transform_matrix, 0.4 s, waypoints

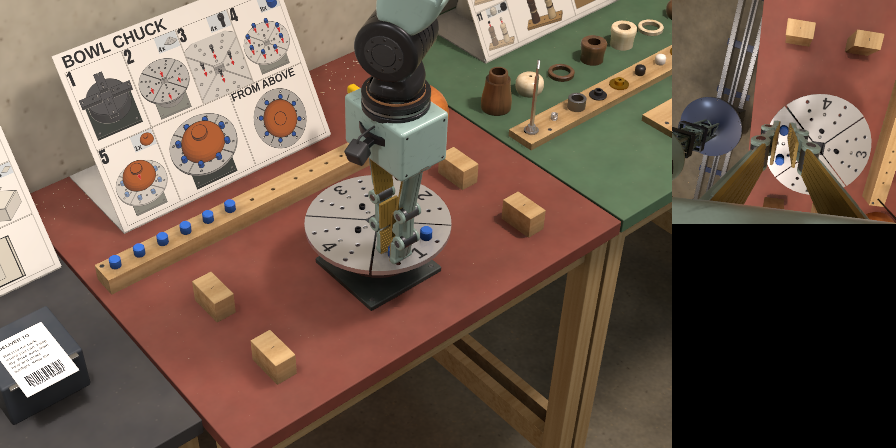R 498 364 123, 0 0 -100, 99 17 0, 17. Camera -531 977 1192, 67 -34 -65, -47 -88 -3
matrix: -0.169 0.986 0.003 0.498 0.986 0.169 0.000 0.364 -0.001 0.003 -1.000 0.123; gripper: 0.017

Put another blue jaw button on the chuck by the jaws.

matrix: -0.161 0.987 0.011 0.498 0.987 0.161 0.005 0.364 0.003 0.012 -1.000 0.123; gripper: 0.028
